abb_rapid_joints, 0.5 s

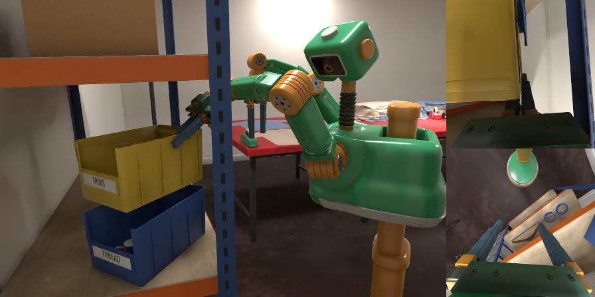R joints 149 -13 -131 41 -16 109 -136, 329 8 198, 0 0 -100, 0 100 0, 80. L joints -8 145 22 101 -98 105 -75, 327 438 254, 8 90 -42, -100 7 -3, 3. Torso joints 760. Camera -84 924 390, 50 -83 -24, -86 -51 -3
T_ROB_R: MoveAbsJ [149.3,-12.8,-130.5,41.1,-16.2,108.6,-136.4], vmax, fine, tool0;
T_ROB_R: g_MoveTo 80.0;
T_ROB_L: MoveAbsJ [-7.9,145.2,21.6,101.2,-98.0,105.3,-75.4], vmax, fine, tool0;
T_ROB_L: g_MoveTo 2.9;
Set_torso [760.2];

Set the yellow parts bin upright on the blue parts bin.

T_ROB_R: MoveAbsJ [149.4,-12.6,-130.5,41.5,-16.2,108.4,-136.4], vmax, fine, tool0;
T_ROB_L: MoveAbsJ [-4.6,142.5,18.8,104.9,-98.7,106.5,-73.6], vmax, fine, tool0;
T_ROB_L: g_MoveTo 0.0;
